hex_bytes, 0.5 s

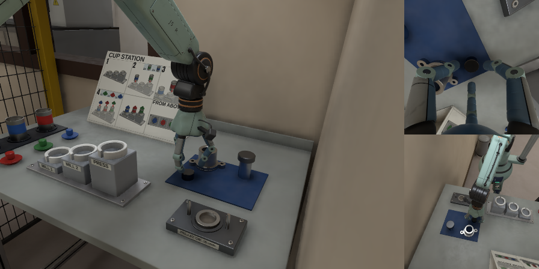R -18 354 622, 0 100 0, -100 0 -8, 51, tips 0 -34 147, 29 17 147, -29 17 147. Camera 1259, 2 40 92, 100 -5 0

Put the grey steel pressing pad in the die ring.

7F47FF877800800800B078008397EC7B27D37ED83F7D77E8
